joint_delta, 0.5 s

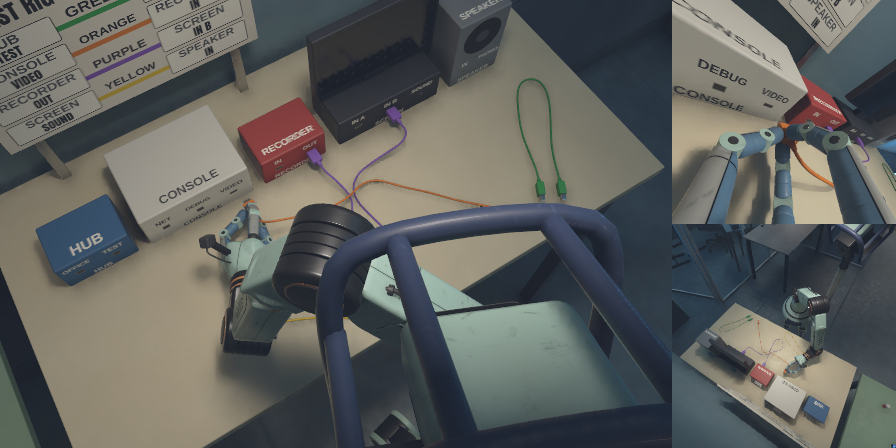R joints -33 40 115 73 -73 62, 525 103 55, 78 -56 -28, -54 -83 16, 7, tips 0 -9 144, 11 5 145, -11 5 145. Torso joints 230. Base. Camera 11 304 1113, 34 -26 -90, -65 -76 -2

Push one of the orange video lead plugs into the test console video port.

R505551430506471511493t500502499i484496491m515497492 B500500500
